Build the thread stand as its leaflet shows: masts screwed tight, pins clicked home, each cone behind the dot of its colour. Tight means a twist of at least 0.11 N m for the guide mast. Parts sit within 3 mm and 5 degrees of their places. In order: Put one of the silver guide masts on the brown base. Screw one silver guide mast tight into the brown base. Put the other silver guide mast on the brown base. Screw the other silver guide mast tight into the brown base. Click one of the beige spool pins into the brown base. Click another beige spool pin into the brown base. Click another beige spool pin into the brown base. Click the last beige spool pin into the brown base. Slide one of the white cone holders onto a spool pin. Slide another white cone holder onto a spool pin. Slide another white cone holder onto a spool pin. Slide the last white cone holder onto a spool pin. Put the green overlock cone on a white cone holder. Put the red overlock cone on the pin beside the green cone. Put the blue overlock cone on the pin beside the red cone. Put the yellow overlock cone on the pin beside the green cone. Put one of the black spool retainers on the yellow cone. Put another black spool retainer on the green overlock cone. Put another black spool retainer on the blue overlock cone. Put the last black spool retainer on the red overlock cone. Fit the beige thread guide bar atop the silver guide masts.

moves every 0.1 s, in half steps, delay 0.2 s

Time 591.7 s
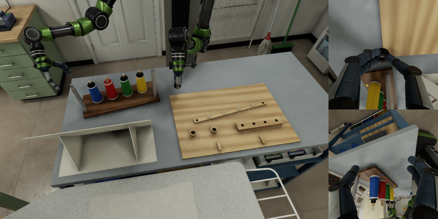C553 R358681442542591494513501599110t500435646i512562647m488563647e401641520 L512682428500600500498500400013t500515645i512486647m488483647e547676507

hold
hold
L502500499
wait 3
L496494506501502502500
L491488513
L482480519500506500500
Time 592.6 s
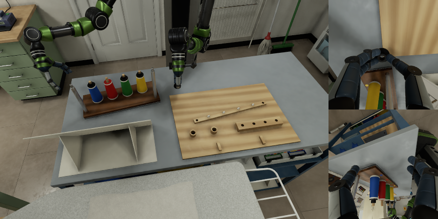C553 R358681442542591494513501599110t500435646i512562647m488563647e401641520 L511682428500600500498500400013t500515645i512486647m488483647e547676507

L478476523500506500500
L472470526500508500500
L469466528500510500500
L462460533500512500500
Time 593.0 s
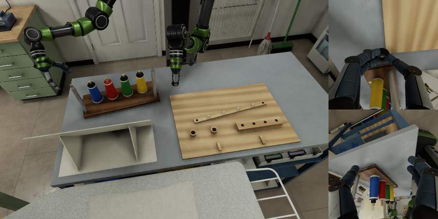C553 R358681442542591494513501599110t500435646i512562647m488563647e401641520 L508678431500600500494500400013t500515645i512486647m488483647e545676506

L457454535500512500500
L452452539501514502500
L450452540501514502500
L447452538501514502500
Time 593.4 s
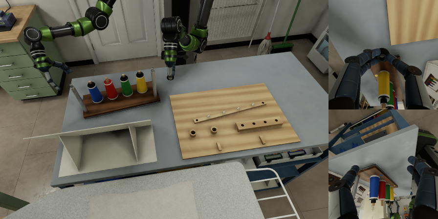C553 R358681442542591494513501599110t500435646i512562647m488563647e401641520 L501671437500600500487500401013t500515645i512486647m488483647e541675504

L445454529500512500500
L438458517500512500500
L433462507502512499500
L429466499500512500500
